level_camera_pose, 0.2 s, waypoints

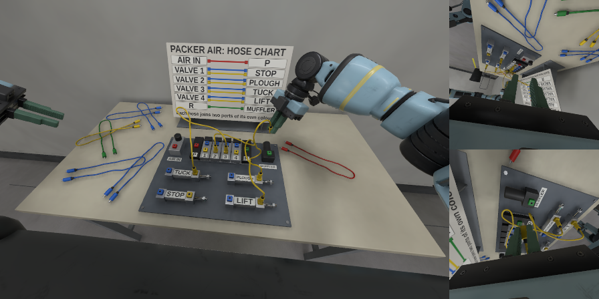R 172 367 409, -35 92 -16, 40 -1 -92, 12. L -479 269 340, 72 67 18, -25 0 97, 25. Base. Head 5 50. Camera 522, 0 76 64, 100 0 0
R543592352465592484540499408012 L380567335572567518475500597025 B500500500 E500500

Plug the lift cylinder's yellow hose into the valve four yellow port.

R533592352452585478541500409000
